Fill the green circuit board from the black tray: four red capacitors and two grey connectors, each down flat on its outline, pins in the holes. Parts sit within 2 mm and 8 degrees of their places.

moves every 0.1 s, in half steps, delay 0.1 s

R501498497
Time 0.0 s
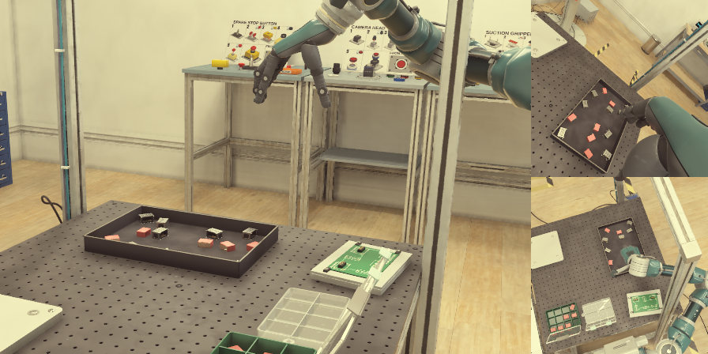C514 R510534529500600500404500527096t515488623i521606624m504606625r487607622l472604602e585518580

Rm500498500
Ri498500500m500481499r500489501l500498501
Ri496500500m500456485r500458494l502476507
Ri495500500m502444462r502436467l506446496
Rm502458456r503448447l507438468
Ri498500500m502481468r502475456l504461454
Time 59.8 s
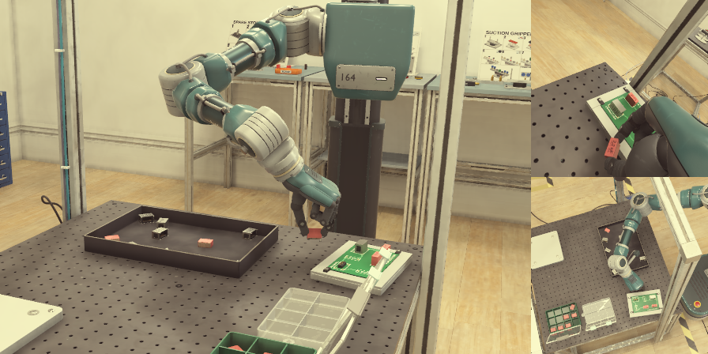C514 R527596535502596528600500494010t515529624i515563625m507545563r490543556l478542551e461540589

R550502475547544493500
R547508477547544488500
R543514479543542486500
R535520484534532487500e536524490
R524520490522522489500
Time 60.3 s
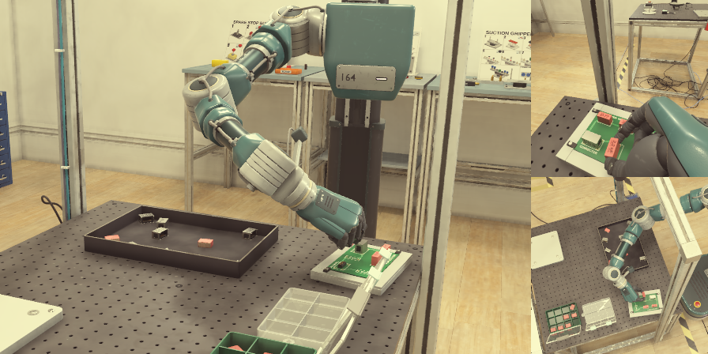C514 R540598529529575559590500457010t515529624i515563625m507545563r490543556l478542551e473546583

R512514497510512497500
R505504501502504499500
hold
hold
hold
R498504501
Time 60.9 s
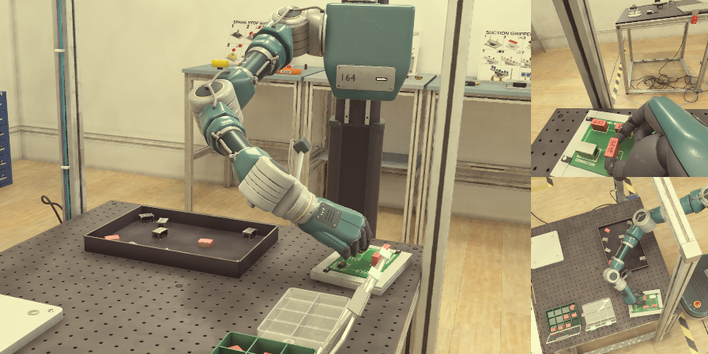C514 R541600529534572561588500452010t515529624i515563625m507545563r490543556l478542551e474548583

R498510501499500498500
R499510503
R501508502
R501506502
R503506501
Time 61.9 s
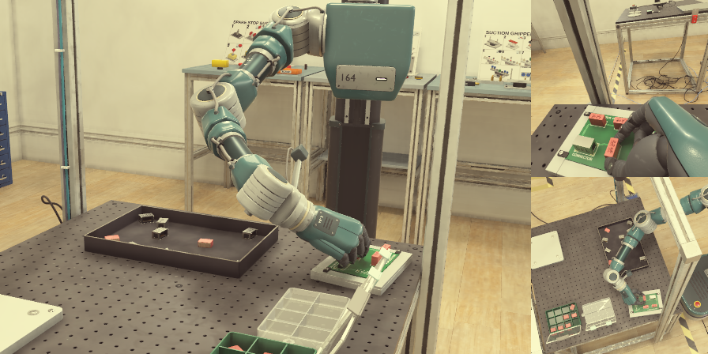C514 R541603529534572561588499452010t515529624i515563625m507545563r490543556l478542551e475550583

R498500501
R499502498
R501502497
R504502500
R505502501
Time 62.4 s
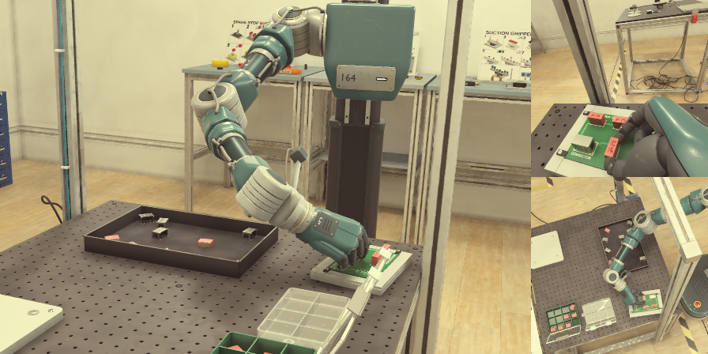C514 R541604528534572561588499452011t516529624i515563625m507545563r490543556l478542551e476550583

hold
R504502502
R502502503
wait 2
Rt502521493i503479492
Rt500501500i500499500
Rt500499500i500501500
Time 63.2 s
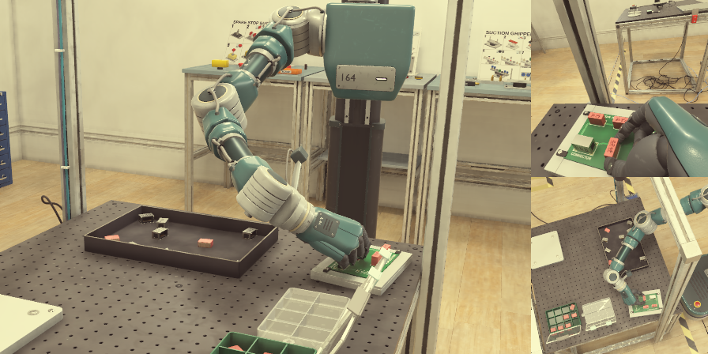C514 R541604529534572561588499452012t516528624i515564625m507545563r490543556l478542551e476550583

Rt500499500i500502500
Rt500499500i500502500
Rt500498500i500502500
Rt499494500i500506500m500498503r500499504l500499503
Rm500499504
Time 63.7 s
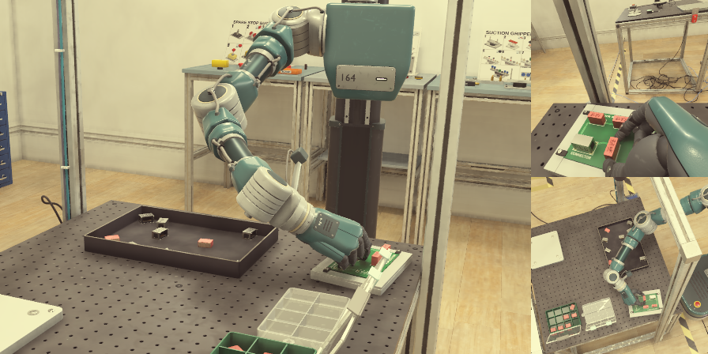C514 R541604529534572561588499452016t516525624i515567626m507545563r490543556l478542551e476550583

Rm500500506r500498507l501498506
Rt499500500m500500506l500499503
R501498502m500500506r500500503l500500503
R499498503t500502500m500500502r500500502l500500502
R498496504i500499500m500500502r500500502
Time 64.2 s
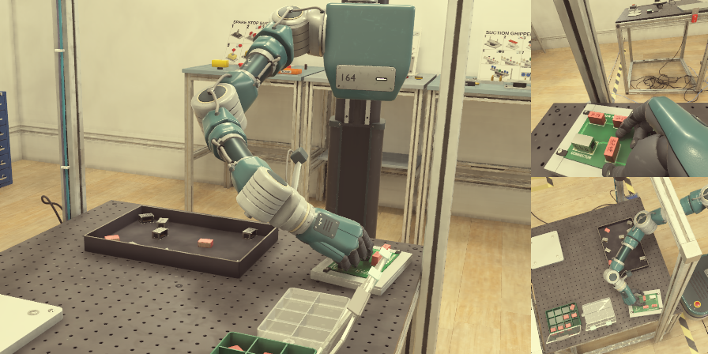C514 R540604529534572561588499452021t515522624i515572626m507544572r490541563l478540557e476550583

R498496504m500500502
R498496504l501500501
R498496504r500499501
hold
Rl500499501
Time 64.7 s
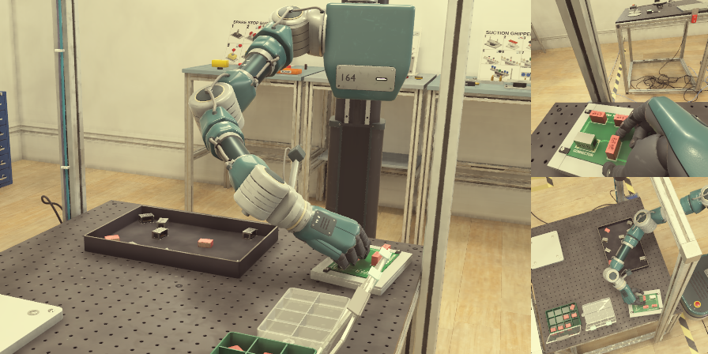C514 R539603529534572561588499452020t515522624i515571626m507544574r490540566l479540559e474550584

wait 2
R501494497
R499488494
R498484492
R498484492
R499484494
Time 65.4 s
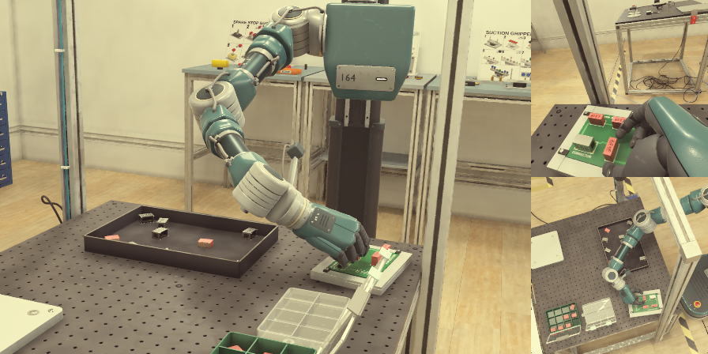C514 R539601528534572561588499452020t515522624i515571626m507544574r490540566l478539559e475548583

R497484499498498501500
R486488508489496504500
R470494516478496511500
R446496527462492518500
R428494536449488524500e405468559
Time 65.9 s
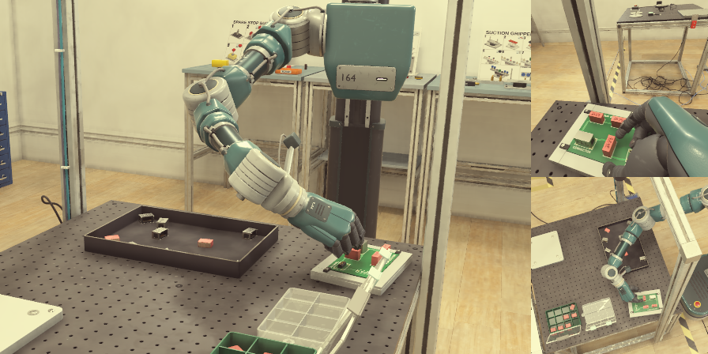C514 R533599529528580553589498455020t515522624i515571626m507544574r490540566l478539559e465545588

R417494540444488527500
R416496543441488526500
R418498542440486524500
R418498542441486522500
R416498543440488520500
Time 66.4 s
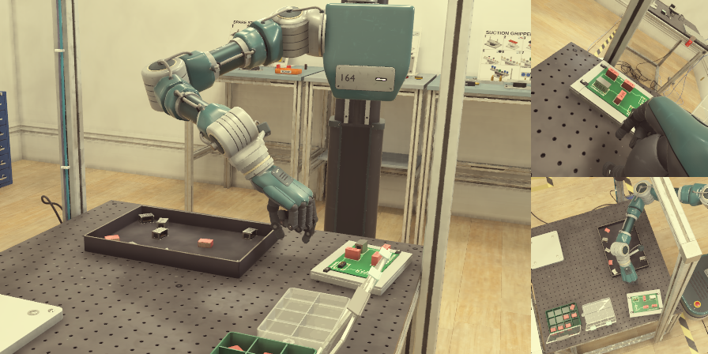C514 R509598537502600503594499467020t515522624i515571626m507544574r490540566l478539559e440537613

R416502546439488518500t500498500i500502500e444464620
R416502546439486518500t500497500i500503500
R421504543440488517500
R440506532453492512500
R458506520469494507500
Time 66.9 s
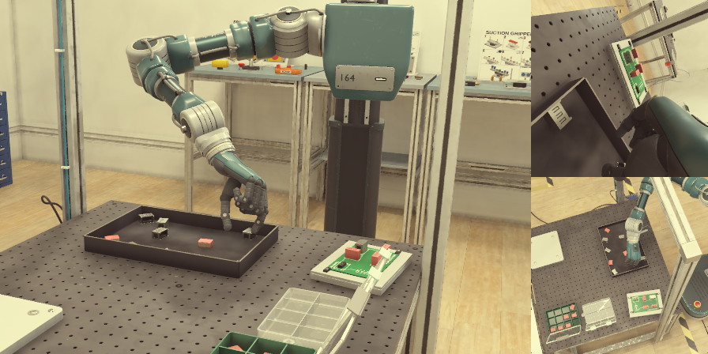C514 R486598547489585448598499478024t515520624i515574626m507544574r490540566l478539559e430527643

R469508514475494505500
R469508514475494505500
R470506516475496505500
R473510514477496504500
R479514512481496504500
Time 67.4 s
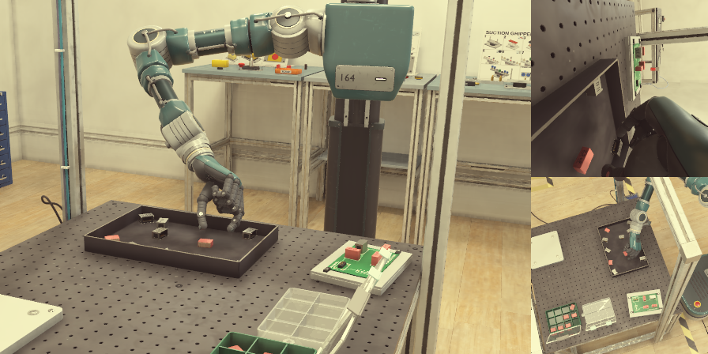C514 R477600550488571430598499483025t515519624i515574626m507544574r490540566l478539559e429525651

R482516509484496505500
R489508504488498503500
R498502504
hold
hold
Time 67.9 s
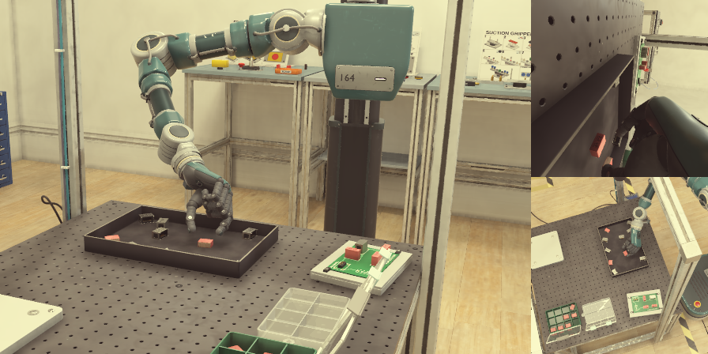C514 R472602552488561422599499485025t515519624i515574626m507544574r490540566l478539559e430529657

hold
hold
R504508500501500502500
R504518500
R503522498
R503520501
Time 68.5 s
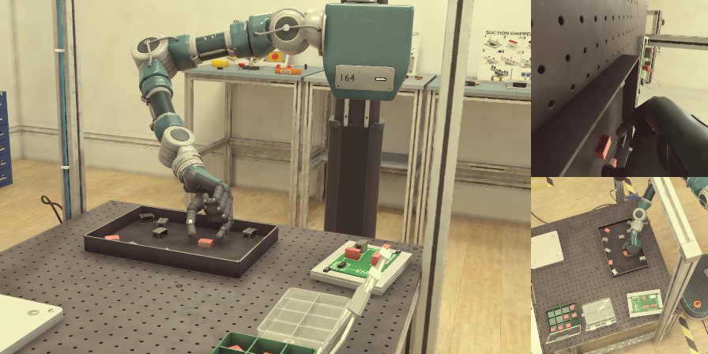C514 R472606552488562422599500485025t515519624i515574626m507544574r490540566l478539559e431531657

R503512501e506520506
R503508501e506518506
hold
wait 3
R504498500
Rt500504500i500496500
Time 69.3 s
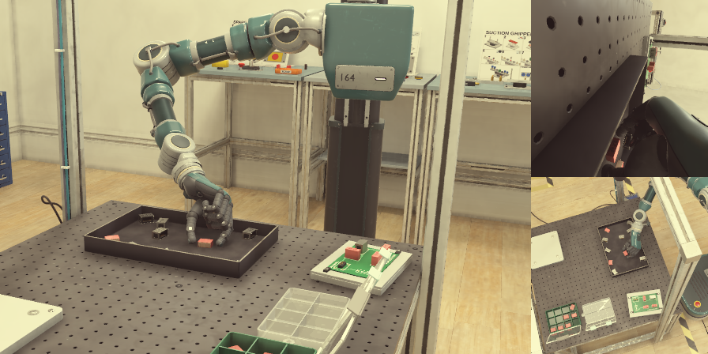C514 R472608552488562422599500485025t515519624i515574626m507544574r490540566l478539559e432534657

Rt500506500i500494500
Ri500494500
Rt500505500i500494500
Rt500504500i500494500
Rt500504500i500494500
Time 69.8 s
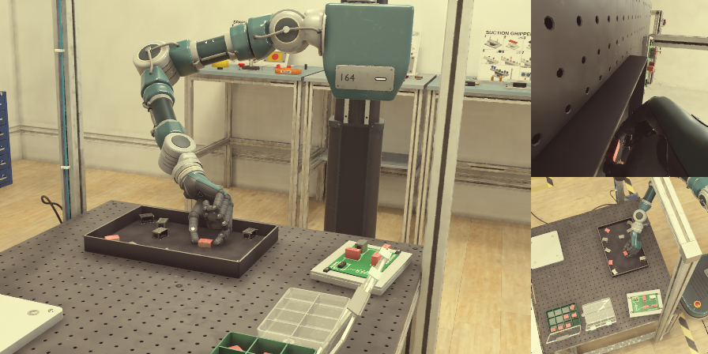C514 R472608552488562422599500485014t515526624i515567626m507544574r490540566l478539559e432534657

Rt500500499i500497499
Rt501515496i502484495m500500499r500501499l501500499
Rt503530489i505471487m500500497r500500497l501500497
Rt505540482i508463481
Rm500500497r500500497
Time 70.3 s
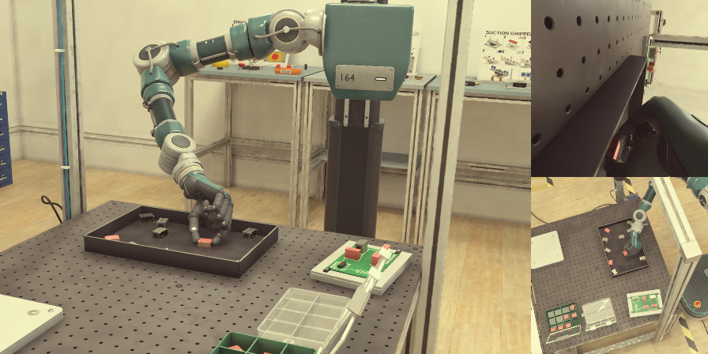C514 R472608552488562422599500485011t515528624i516563625m507544572r490540564l479539558e432534657

Rt505539482i507463480m500500497r500500497l501500498
Rm500500497l501501498
Rt505538482m500500497r500500497l501501498
Rm500500497r500500497l500500498
hold
Rm500500497r500501497l500500498
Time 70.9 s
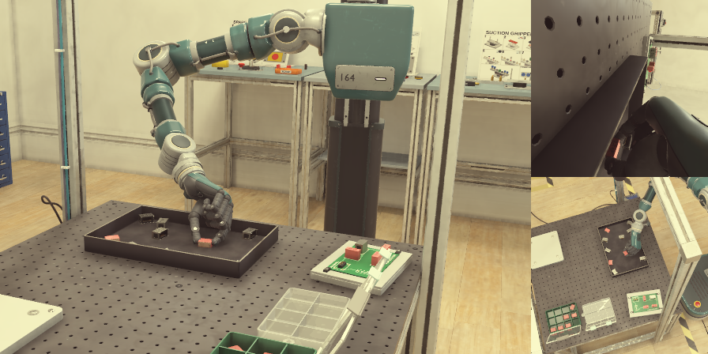C514 R472608552488562422599500485010t515529624i515563625m507544567r490540559l479540554e432534657

R504498500
hold
Rm500501498r499501499l500501499
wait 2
R515490493506500499500r500502499l500501499
R526480489513502499500e491476470
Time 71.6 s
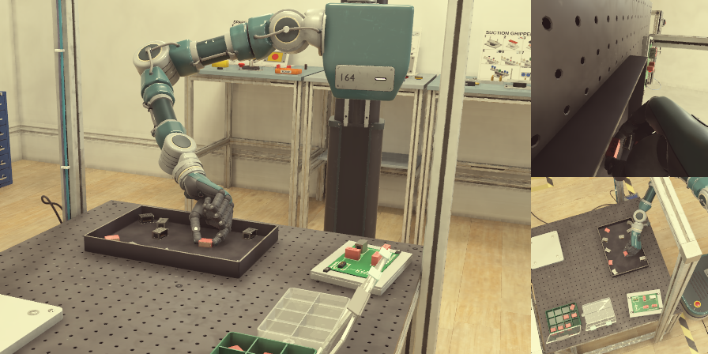C514 R473608552488562423599500485010t515529624i515563625m507545563r490541557l478541551e431533656

R528474485515504498500
R531476486519504496500
R534476482520504495500
R535474481519506496500
R535476481520506498500
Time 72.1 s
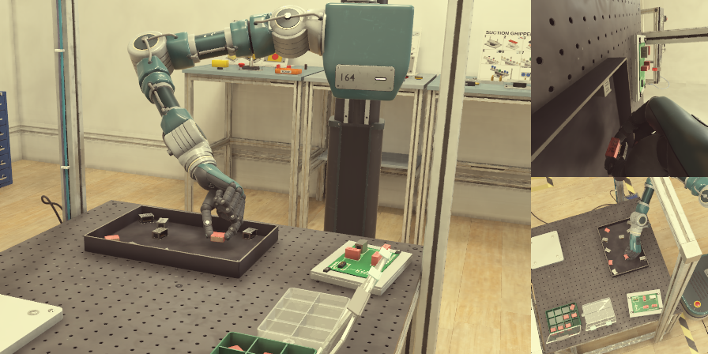C514 R481602547488574434598500482010t515529624i515563625m507545563r490543556l478542551e430528645

R534476482521506497500
R539476479523506496500
R561476466536508490500
R585478451550512486500
R598486441559514486500
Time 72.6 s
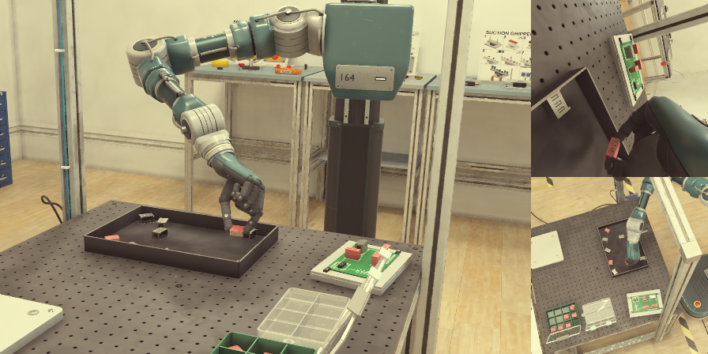C514 R491597542489587452597500476010t515529624i515563625m507545563r490543556l478542551e432531635

R598492439560514483500
R598494441559514481500
R594494443558514479500
R596496442555514479500
R593502442554514477500
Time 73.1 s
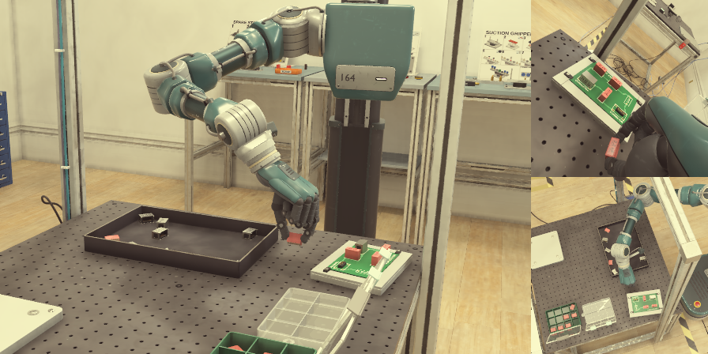C514 R520596526505599513593500463010t515529624i515563625m507545563r490543556l478542551e456542593

R585508447549512477500
R576510452543512479500
R563514462536510483500
R549518473527508486500
R530516484516504492500
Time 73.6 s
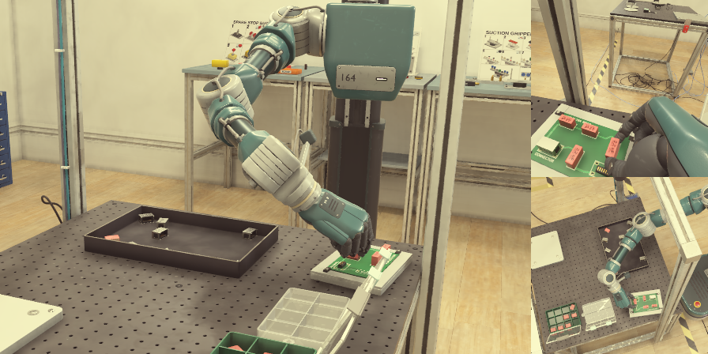C514 R542598514527582551589500454010t515529624i515563625m507545563r490543556l478542551e487545575

R511508496
R503502501500502500500
hold
hold
hold
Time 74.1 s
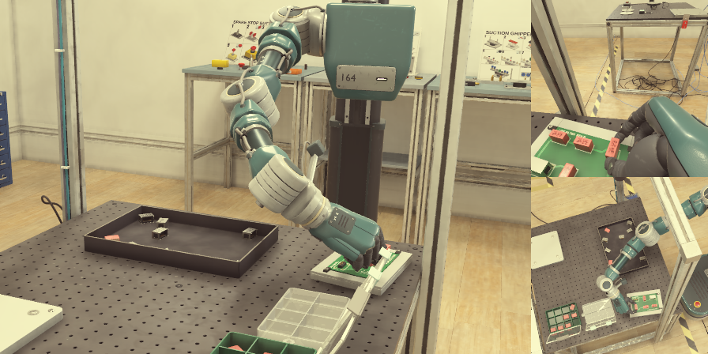C514 R544599513530579554588500452010t515529624i515563625m507545563r490543556l478542551e492545574

hold
R500500504
hold
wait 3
R503504505499498498500
R503508505
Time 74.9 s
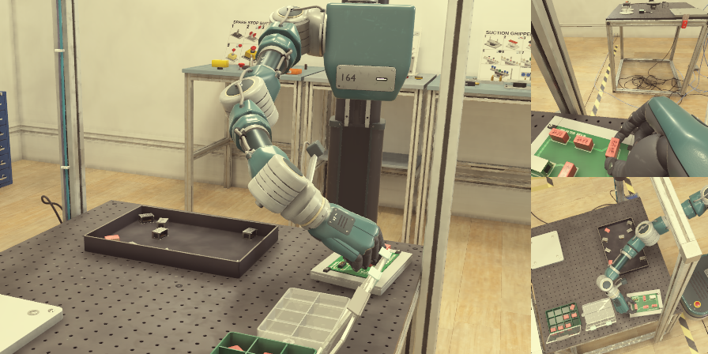C514 R544600513530579554588500452010t515529624i515563625m507545563r490543556l478542551e492545574

R503510505
R502508503
R502506503
R502504503
R504504502
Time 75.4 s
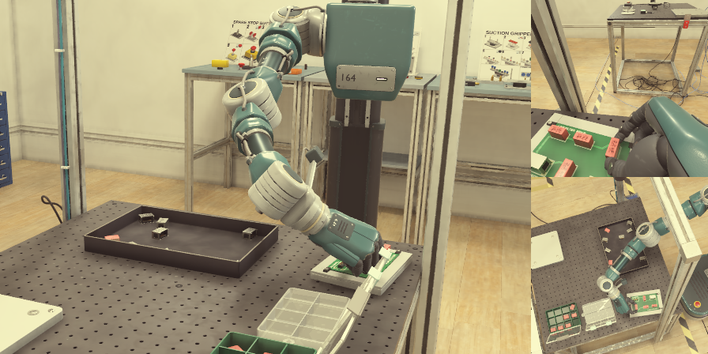C514 R544602513530579554588499453010t515529624i515563625m507545563r490543556l478542551e493546574

hold
R503500505
R501500506
R500502504
R499502503
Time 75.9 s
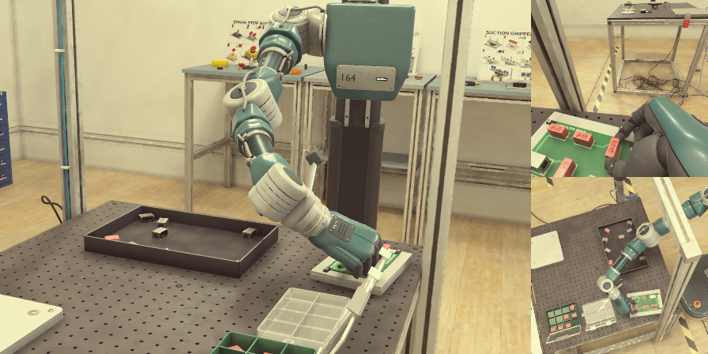C514 R544603513530579554588499452010t515529624i515563625m507545563r490543556l478542551e493546574

R500502500
R502502499
R504502500
R505502501
R505502504
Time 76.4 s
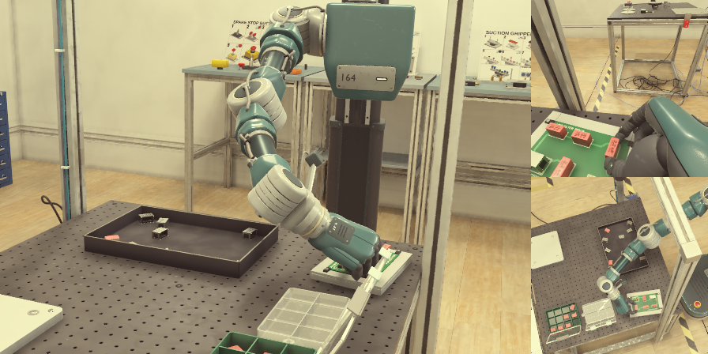C514 R544604513530579554588499453010t516529624i515563625m507545563r490543556l478542551e496546573

R504500507
R503500505
R502502503
hold
hold
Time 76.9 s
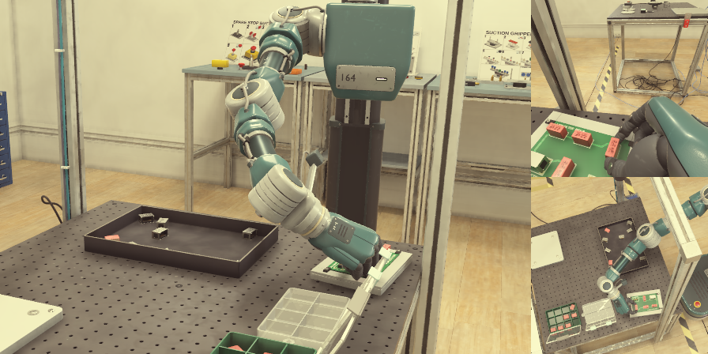C514 R544604513530579554588499453010t515529624i515563625m507545563r490543556l478542551e495546574

R502498503
hold
hold
hold
Rt503533486i506468485
Rt501515496i502486496
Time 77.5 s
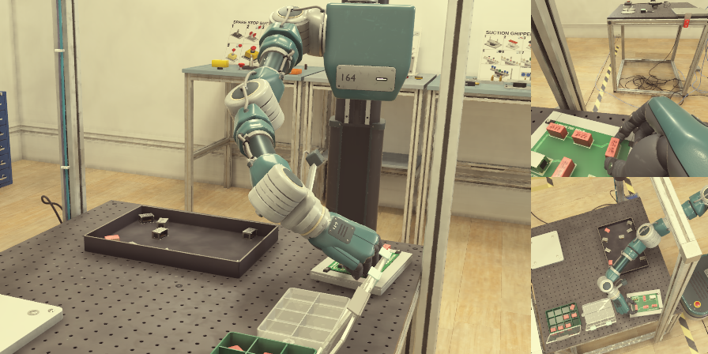C514 R544603513530579554588499453011t515529624i515563625m507545563r490543556l478542551e494546574

Rt500499500i500501500
Rt500499500
Rt500499500i500501500
Rt500499500i500502500
Rt500496500i500504500m500500501
Rt500494500i500507500m500499505r500499502l500499501
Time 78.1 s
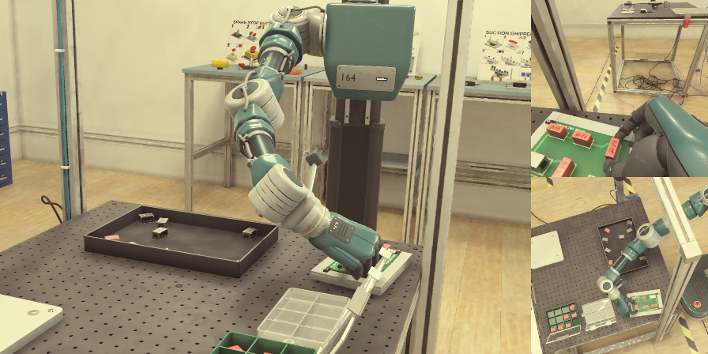C514 R544603513530579554588499453015t515525624i515566626m507545563r490543556l478542551e494546574

Rt500495500i500505500m500498507r500498506l500498505
Rt500498500m499498508r500498505l500499504
Rt500501500m499500506r500497505l501499506
Rt500501500m499501504r500498503
Rm500500502r500499503l501499504
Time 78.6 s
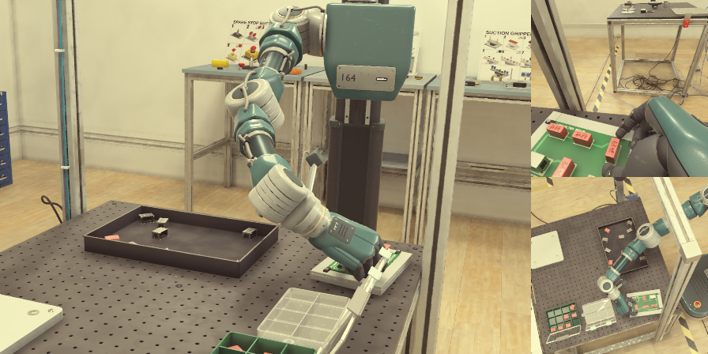C514 R544603513530579554588499453021t515521624i515572626m506543572r490539563l479539557e494546574

Rm500500502l500500502
Rr500501502
Rl500500501
R502490503
R502478503t500498500i500501500
R500468504t500497500i500503500r500500501
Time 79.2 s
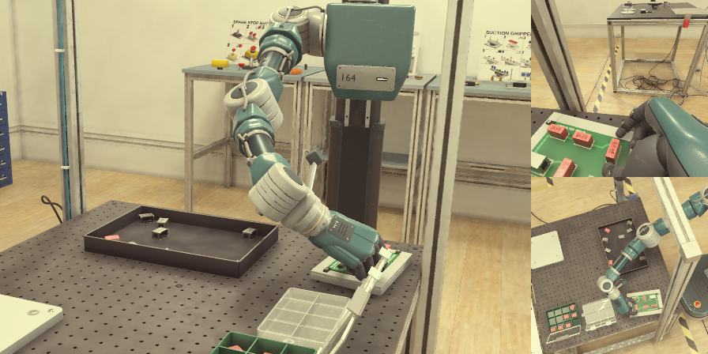C514 R544601513530579554588499452022t515521624i515573626m506543574r490540565l479539560e493546574

R499464505498498501500
R479474515494488501500
R455488530489474504500
R425496543481462507500
R405496552475454508500e433488524
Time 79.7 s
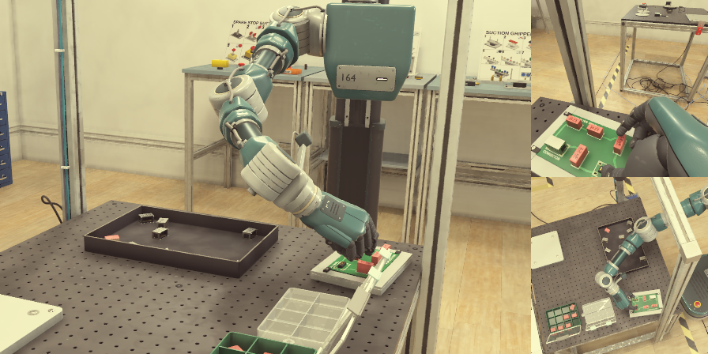C514 R537596517521583552594499465026t515519624i515575626m506543574r490540566l479539560e486545576

R397498557474450507500e427486530
R395498558472448503500e429490533
R395498558472446500500e431492544
R394498561473446498500e431490548
R393500562474448495500e431488556
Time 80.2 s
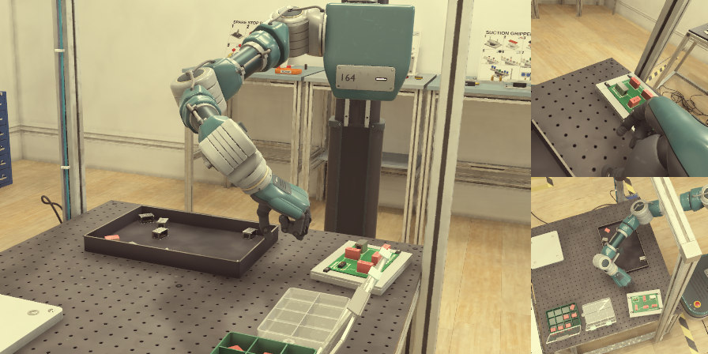C514 R504596533496596528598499518026t515519624i515575626m506543574r490540566l479539560e461541589

R391500563473448493500
R391498563473448490500
R392498560477446488500
R390498557477446486500
R389500555478448483500
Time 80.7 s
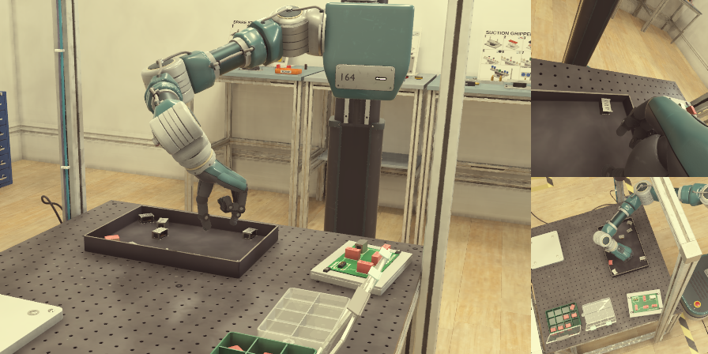C514 R473596549499600502578500563026t515519624i515575626m506543574r490540566l479539560e444538608

R390510557481450481500e463482555
R393520555483450480500e473486544
R415522544487460482500e484496528
R441522531493472488500e493496516
R470514516497484495500e499500503
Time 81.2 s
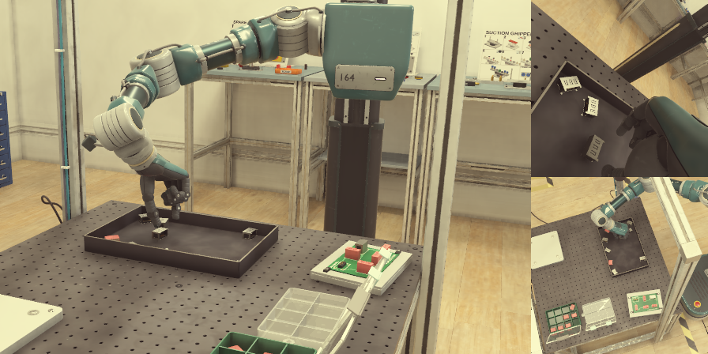C514 R448601561518598490547500588026t515519624i515575626m506543574r490540566l479539560e437535619

R491504505
hold
hold
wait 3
R503498498
hold
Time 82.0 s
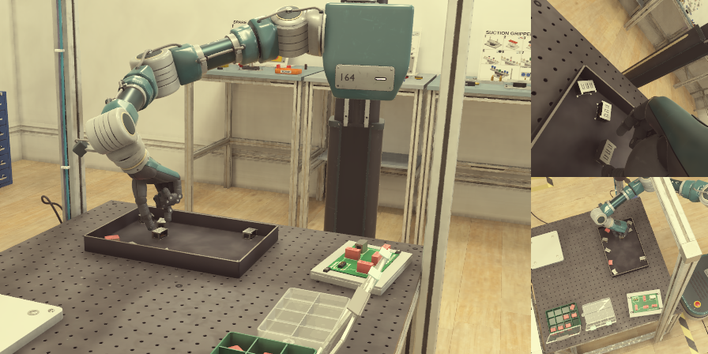C514 R447602561518598491545500589026t515519624i515575626m506543574r490540566l479539560e437535619

R503498501
hold
hold
R502508503
R502516503
R504520502
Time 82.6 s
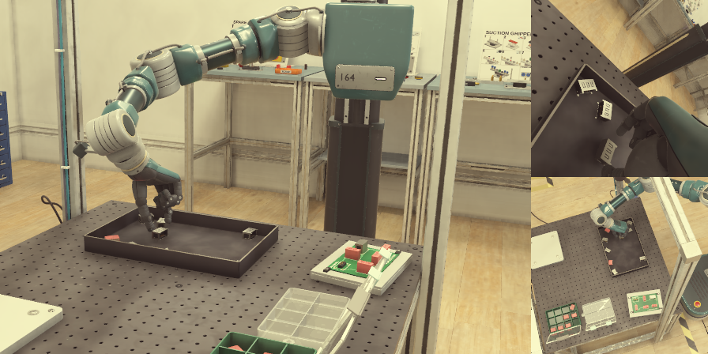C514 R447604561518598491545500589026t515519624i515575626m506543574r490540566l479539560e437536619

R503518501
R501512502
R501506502
hold
hold
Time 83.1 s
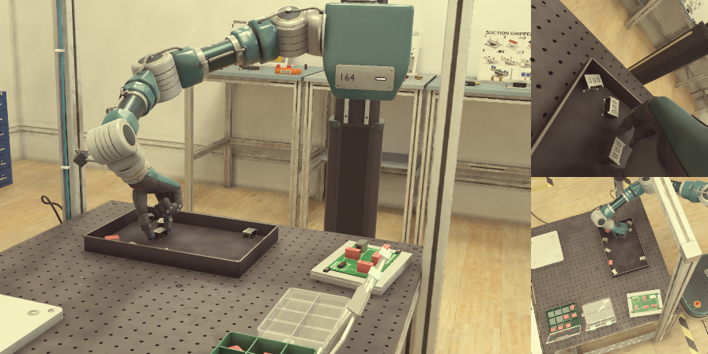C514 R447607561518598491545500589026t515519624i515575626m506543574r490540566l479539560e438537618

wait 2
Rt500503500i500497500
Rt500506500i500495500
Ri500495500
Rt500504500i500494500
Rt500504500i500494500
Ri500494500
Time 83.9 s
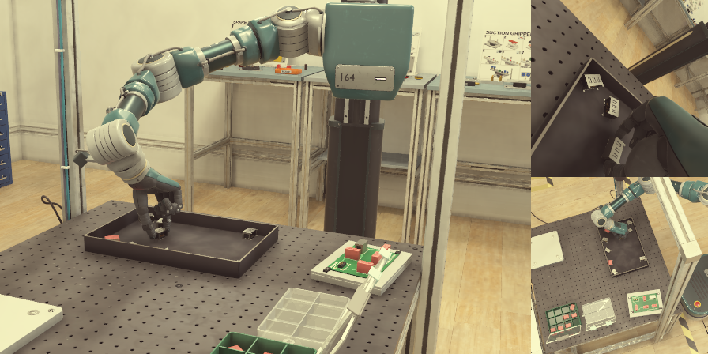C514 R447607561518598491545500589016t515525624i515568626m506543574r490540566l479539560e438537618

Rt500504500i500494500
Rt501507499i501492498r500500499
Rt502522493i503478492m500500497r500500497l500500498
Rt504535485i506466483l501500497
Rt505539482i507464481m500500497r500500497
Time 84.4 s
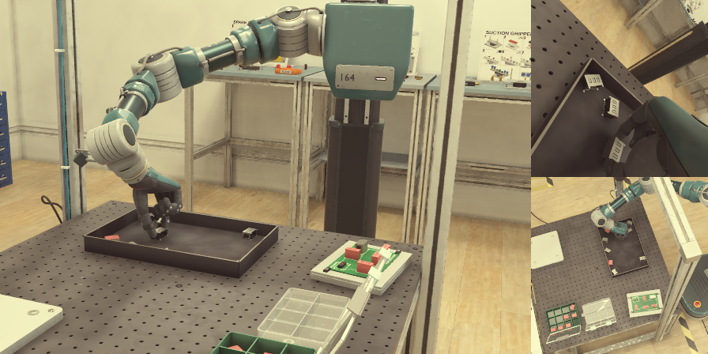C514 R447607561518598491545500589012t515527624i515565625m506544572r490540564l479539558e438537618

Rt504540482i507463481m500500497r500500497l501501497
Rm500500497r500500497
Rm500500497r500500497l500500498
Ri507463481m500500497r500500497l500500498
R502498503499502498500
